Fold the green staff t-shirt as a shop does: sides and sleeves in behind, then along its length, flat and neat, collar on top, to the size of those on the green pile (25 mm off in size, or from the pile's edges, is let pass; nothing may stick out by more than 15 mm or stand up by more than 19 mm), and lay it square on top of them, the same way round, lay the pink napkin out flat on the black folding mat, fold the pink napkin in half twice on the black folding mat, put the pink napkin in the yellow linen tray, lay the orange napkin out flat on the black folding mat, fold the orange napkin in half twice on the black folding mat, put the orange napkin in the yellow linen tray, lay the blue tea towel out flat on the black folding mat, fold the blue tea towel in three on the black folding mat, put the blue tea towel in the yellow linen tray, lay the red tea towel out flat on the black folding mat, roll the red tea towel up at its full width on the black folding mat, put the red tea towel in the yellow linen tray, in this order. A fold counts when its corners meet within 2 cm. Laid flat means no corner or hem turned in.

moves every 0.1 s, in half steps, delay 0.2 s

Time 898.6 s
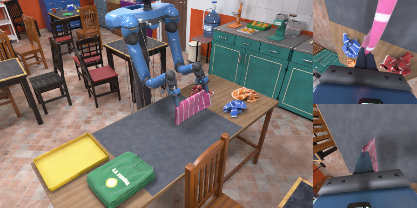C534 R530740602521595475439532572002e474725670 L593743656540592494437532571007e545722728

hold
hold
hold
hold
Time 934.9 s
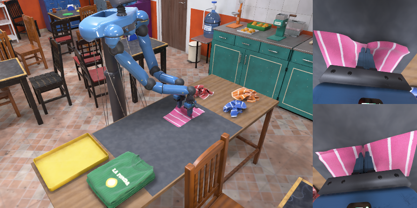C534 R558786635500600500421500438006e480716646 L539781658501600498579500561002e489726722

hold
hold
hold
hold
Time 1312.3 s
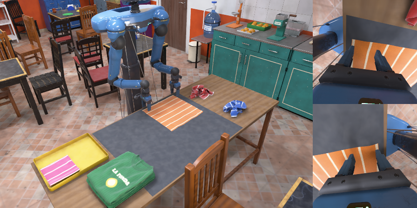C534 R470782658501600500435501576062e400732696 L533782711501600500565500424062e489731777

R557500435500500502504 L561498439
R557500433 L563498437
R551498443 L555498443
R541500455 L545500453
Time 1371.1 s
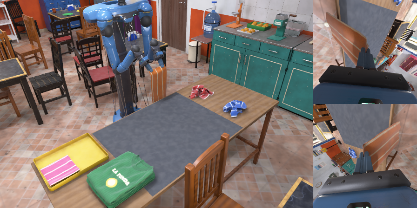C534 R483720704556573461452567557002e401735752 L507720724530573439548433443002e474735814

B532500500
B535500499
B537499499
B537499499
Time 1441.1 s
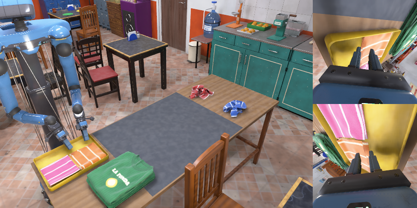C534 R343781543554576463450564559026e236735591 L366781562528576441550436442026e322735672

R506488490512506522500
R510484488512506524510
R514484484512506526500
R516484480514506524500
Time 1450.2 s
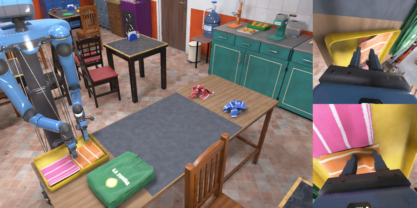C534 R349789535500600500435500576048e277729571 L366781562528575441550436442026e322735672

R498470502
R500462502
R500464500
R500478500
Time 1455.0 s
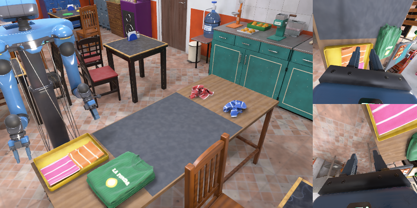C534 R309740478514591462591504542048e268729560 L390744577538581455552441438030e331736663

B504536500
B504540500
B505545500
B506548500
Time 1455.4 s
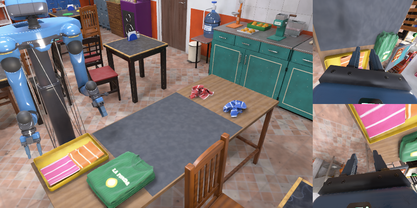C534 R322740487514591462591504542048e280729567 L403744585538581455552441438030e343736671

B506551500
B506555500
B507558499
B507560499
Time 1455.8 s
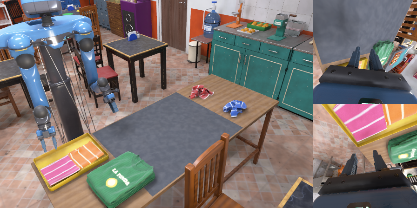C534 R340740499514591462591504542048e297729579 L421744598538581455552441438030e361736682

B507562500
B507565500
B508567500
B508568500
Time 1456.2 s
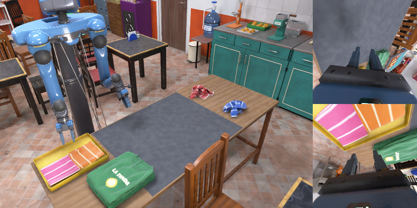C534 R363740514514591462591504542048e319729594 L444744612538581455552441438030e383736697

B508569500
B508570500
B508570500
B508570499
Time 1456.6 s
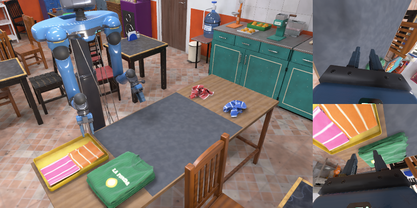C534 R388740531514591462591504542048e345729611 L469744630538581455552441438030e409736714

B508570499
B508569500
B508568500
B508567500
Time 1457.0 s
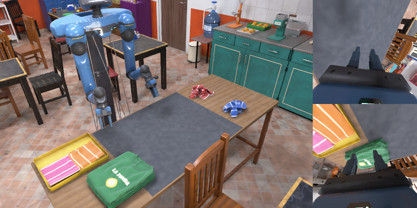C534 R414740549514591462591504541048e371729628 L495744647538581455552441438030e435736731

B508566500
B507564500
B507562500
B507560500
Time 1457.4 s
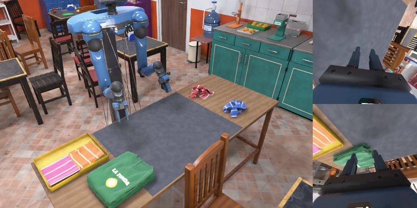C534 R439740565514591462591504541048e396729645 L520744663538581455552441438030e460736748

B507557500
R500500500 B506553500
B506551500
B505548499
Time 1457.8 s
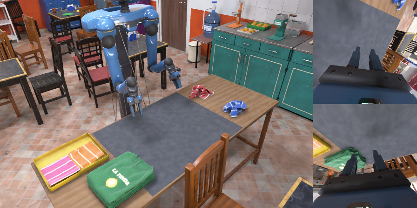C534 R461740580514591462591504541048e418729660 L542744678538581455552441438030e482736763

B505543499
B504539500
B504535500
B504531500
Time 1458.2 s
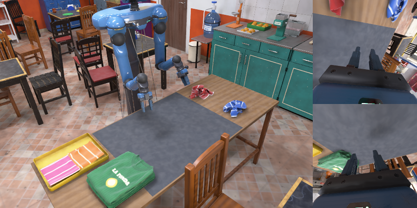C534 R478740591513591462591504541048e436729672 L559744689538581455552441438030e500736775

B503527500
B502523500
B502518500
B502513500
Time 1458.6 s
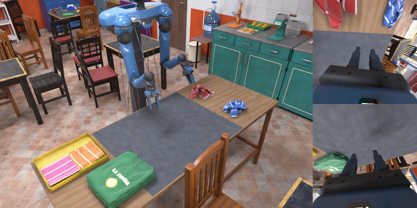C534 R489740598513591462591504541048e448729679 L571744696538581455552441438030e512736782

B501508500
hold
B502504506
B507511516
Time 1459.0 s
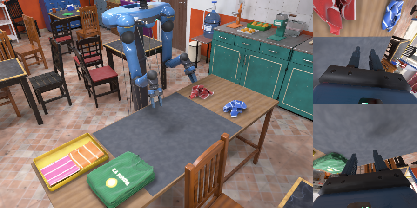C534 R494740601513591462591504541048e453729683 L575744699538581455552441438030e517736786

B512520528
B516528540
B519536551
B522542560
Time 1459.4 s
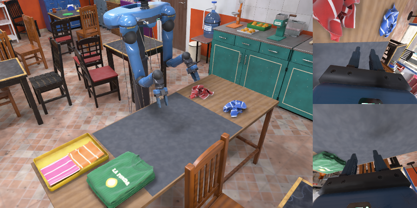C534 R509740604517591463588503547048e462729683 L584744707541581458555441441030e521736789

B524547566
B525550571
B526552574
B527553576
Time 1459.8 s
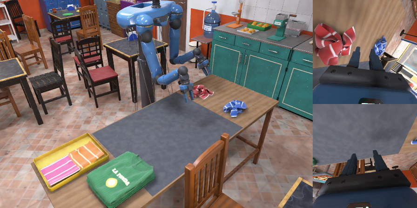C534 R561740621523591467578504563048e497729689 L615744736548581466566441453030e536736804

B527552574
B525550571
B523546565
B521540557
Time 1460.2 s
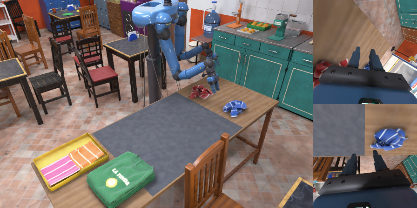C534 R617740654530592473561504579048e538729705 L643745779554581478575441469030e550736826

B518533548
B514526538
B510518527
B506509515
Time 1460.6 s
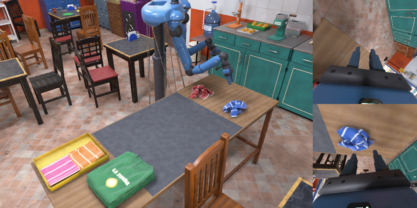C534 R651740686534591478547504588048e567729724 L656745813557581487579441482030e557736845

hold
hold
hold
hold
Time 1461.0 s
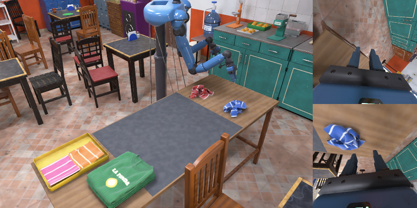C534 R658740694535591479544504590048e575729731 L658745821558581489580441485030e558736851

hold
hold
hold
hold
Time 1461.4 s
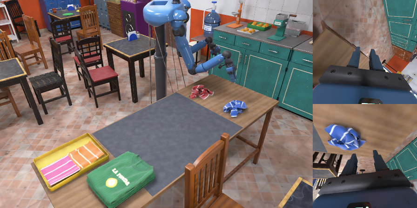C534 R657740693535591479544504590048e574729731 L658744820558581489579441485030e558736851

hold
R498504500 L498502500
R500514500e500516500 L500516500e500516500
R502530502e502532500 L502532502e502534500
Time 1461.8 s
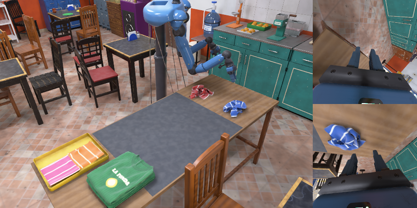C534 R657740693535591479544504590048e574729731 L658744820558581490579441485030e558736851

R502544500e500542500 L502544500e500542500
R500552500e496544502 L500550500e494540502
R498548500e496542502 L498548500e494540502
R498540500e500540500 L498540500e500540500
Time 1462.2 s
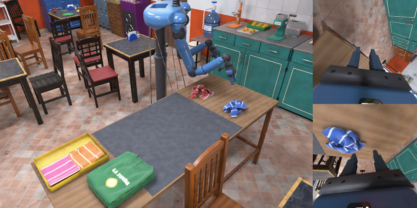C534 R657748693535591479544504590048e574735731 L658752820558581489579441485030e558742851

R500536500e502540500 L498536500e502540500
R500538500e502540500 L500538500e502540500
R500540500e500540500 L500540500e500540500
R500532500e502538498 L500534500e504540498
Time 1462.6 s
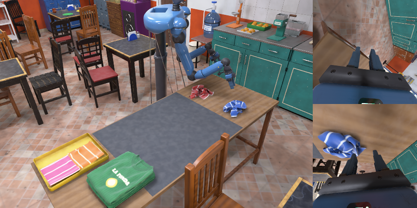C534 R657757693535591479544504590048e574744731 L658762820558581489579441485030e557751851

R500518500e506530498 L500518500e506532498
hold
hold
hold
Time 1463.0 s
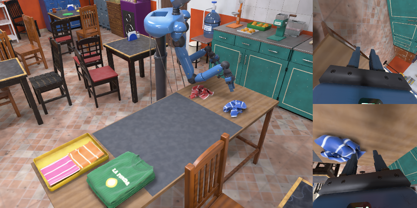C534 R657763693535591479544504590048e574752731 L658768820558581489579441485030e558759851

hold
hold
R508502496506508506500
R520504490512514512508
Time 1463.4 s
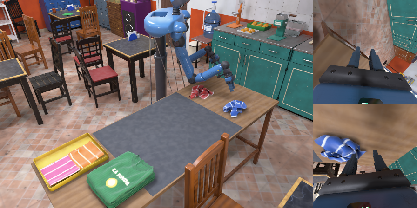C534 R657763693535591479544504590048e574752731 L658767820558581489579441485030e558759851

R536510483512518512500
R546514477512518512500
R548516473514518514500
R547516469514518514500
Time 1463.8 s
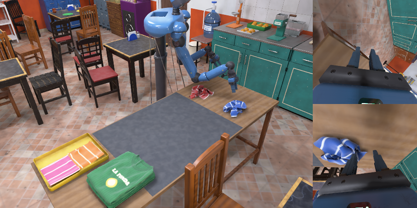C534 R663765690525595483553501585054e582748728 L658768820558581489579441485030e558759851

R541518463512518512500
R537518461512518512500
R531516462512516512500
R524514470510516510500
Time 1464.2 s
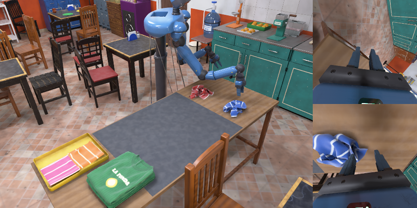C534 R673769683513599490565499576056e595738720 L658768820558581489579441485030e558759851

R512508484506510506500
hold
hold
hold
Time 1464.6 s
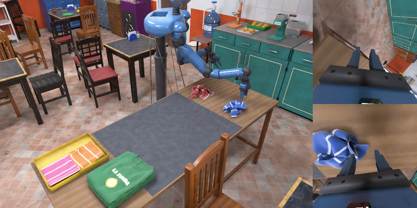C534 R677772677505600496571499570056e603728714 L658768820558581490580441485030e558759851

R500500502492492502500
R500500506482482506495
R500500512480478508500
R500500516480478508500
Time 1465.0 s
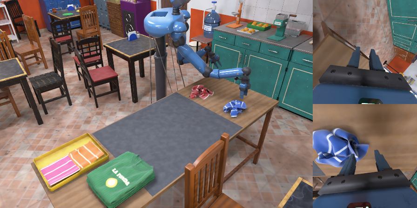C534 R677771678505600492568503573056e603729715 L658768820558581490579441485030e558759851

R502500520480476506505
R500502524480478506490
R500502524480478506500
R500506524480478506489
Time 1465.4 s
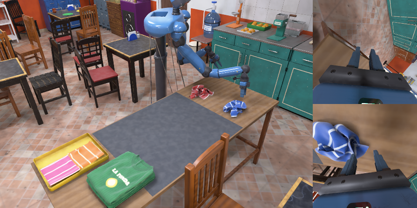C534 R677772682502597477554518582051e603731721 L658768820558581490579441485030e558759851

R502504522480478506500
R500502518480478508500
R502502512480478508500
R502506508480478506500
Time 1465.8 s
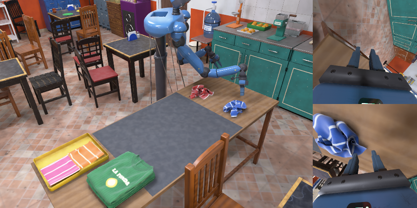C534 R678772687503593463538533586040e601736728 L658768820558581490579441485030e558759851

R500508502478482508500
R500508496478484508496
R498510494478486510500
R496514494478486510500
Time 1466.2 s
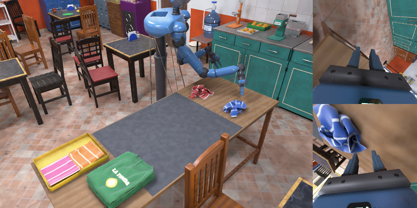C534 R678774688504586449523549584040e599738732 L658768820558581490579441485030e558759851

R496516492478486510500
R494518492478486510494
R496516492478486508500
R496516492480486508500
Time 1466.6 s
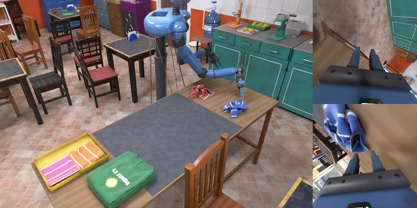C534 R677777686504576436509564576030e596741735 L658768820558581489579441485030e558759851

R496516492480486510500
R498516492478488508500
R498518492484492504500
R498520490490496502500
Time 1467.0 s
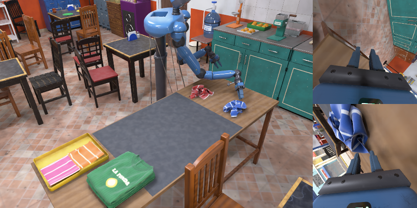C534 R676781684507566425497575566030e593743738 L658768820558581489579441485030e558759851

R500518486494500500500
R502512488494500498500
R502506494
hold
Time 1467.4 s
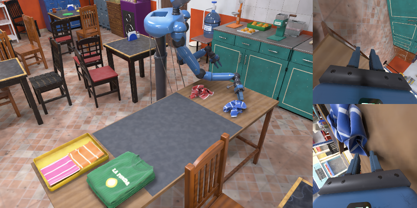C534 R676785682508560420494580559030e592744738 L658768820558581489579441485030e558759851

hold
hold
R500500494
R502500488
R504500484
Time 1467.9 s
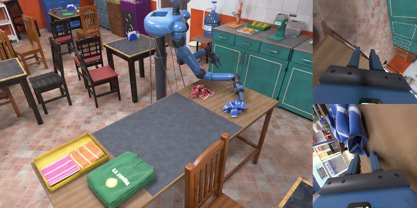C534 R677785681508559419495581558030e593743738 L658768820558581489579441485030e558759851

R504500482
R504500482
R504498482
R502498482
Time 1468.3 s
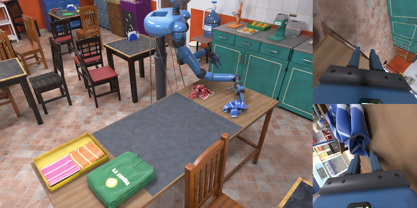C534 R677786678508559420495581559030e594743737 L658768820558581489579441485030e558759851

R502498484
R502498488
R500500492
hold
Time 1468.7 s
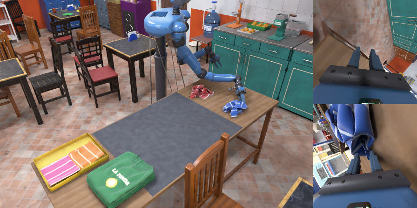C534 R678785674508559420495581559030e595742735 L658768820558581489579441485030e558759851

hold
R500498500500500500496
hold
R500500500500502500487
R498502500
R498504502500500500489
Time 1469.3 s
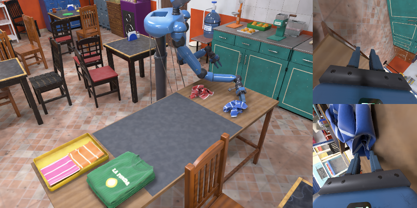C534 R678785673508559420495581559030e595741734 L658768820558581489579441485030e558759851

R498506504
R500506506500500500495
R500506506
R498504506
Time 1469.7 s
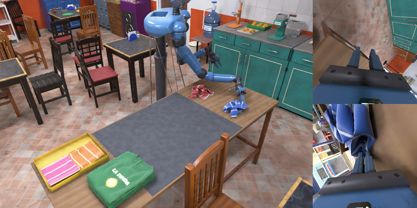C534 R678786673508559419495581559008e595741735 L658768820558581489579441485030e558759851

R498504506
R500504504
hold
hold
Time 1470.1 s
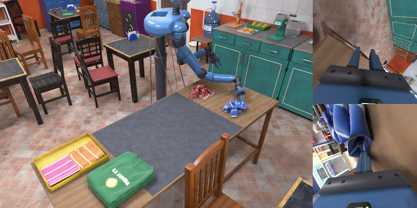C534 R678788675508559419495581559000e595741735 L658768820558581489579441485030e558759851

hold
R500498500500500500516
R500498498500500500532
R500494496
R500492494
R500490494502500500500
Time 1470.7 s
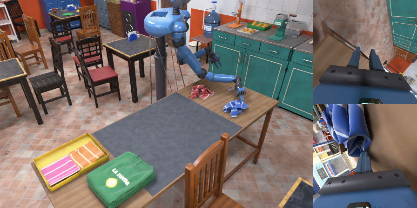C534 R678788675508559419495581559000e595741735 L658768820558581489579441485030e558759851

R500490494504500500500
R500496496
R500496494506500502500
R500498496514500502500
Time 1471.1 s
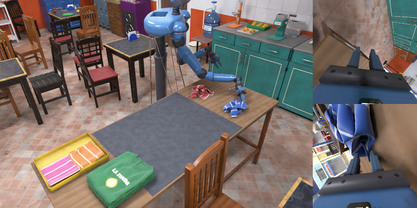C534 R678786673508560421495580560032e595741734 L658768820558581489579441485030e558759851

R500500498520500502500
R500502498524500502500
R500504498524500502500
R500504500524500502500
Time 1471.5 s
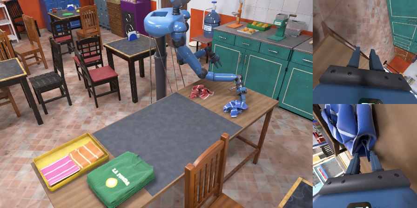C534 R678786673507569428494572569032e596741733 L658768820558581489579441485030e558759851

R500504498524500502500
R502502498524500502500
R500504498524500502500
R500506498524500502500
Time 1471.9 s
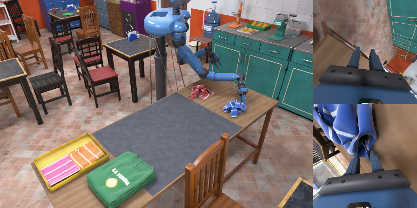C534 R678787672505581442492558581032e598738729 L658768820558581489579441485030e558759851

R500504498524500502497
R500504500524500502500
R498504502524500502500
hold
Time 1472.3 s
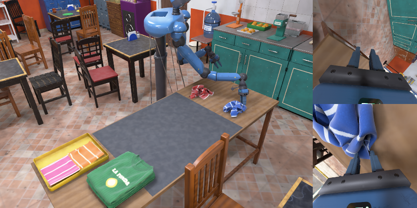C534 R678788672504591458492543590032e600735724 L658768820558581489579441485030e558759851

R500500500504500500500
hold
hold
hold
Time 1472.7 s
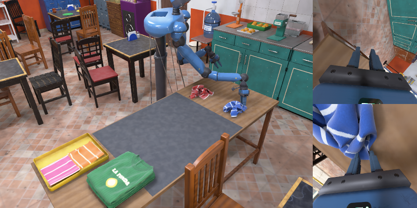C534 R678788672503594466491534593029e601733721 L658768820558581490579441485030e558759851

R500500500500500500504
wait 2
R498498500496500500496
R498498502494500500490
R500498504494500500490
R500500504498500500490
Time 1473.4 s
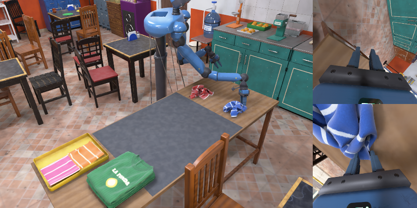C534 R678788672503593465491535593033e601733721 L658768820558581489579441485030e558759851

R498504506500500500490
R498504508500500500490
R498502510500500500490
R498502510500500500493
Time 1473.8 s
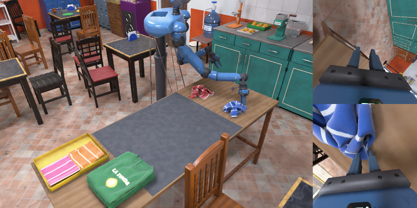C534 R678788673503593463491538592023e601734722 L658768820558581489579441485030e558759851

R500502508500500500489
R500500506
hold
hold
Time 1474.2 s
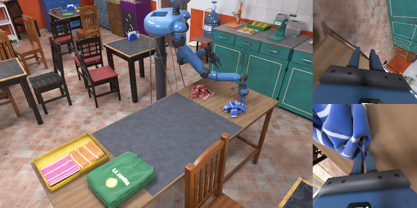C534 R678789675503593463491538592013e600735724 L658768820558581489579441485030e558759851

hold
hold
R498482502496496498500
R498464504492490498500
R496452506490488500500
